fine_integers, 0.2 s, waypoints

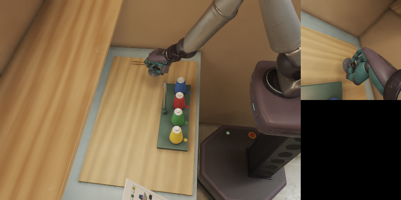R 531 -108 932, 9 -4 -100, 90 -43 9, 7, tips 17 32 106, 18 64 107, 6 45 63, -10 43 56, -22 42 51. Base. Camera 420 578 1758, 11 -54 -83, -99 -13 -5
53108,-10796,93226,25915,16303,807,741,1696,3203,10591,1766,6382,10742,608,4506,6294,-1006,4301,5583,-2204,4200,5099,0,0,0

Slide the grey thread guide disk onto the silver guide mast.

50333,-5113,101226,25843,16571,756,0,1761,3982,10208,1877,5787,10433,609,4508,6286,-1018,4325,5572,-2133,4107,5171,13,-15,-4
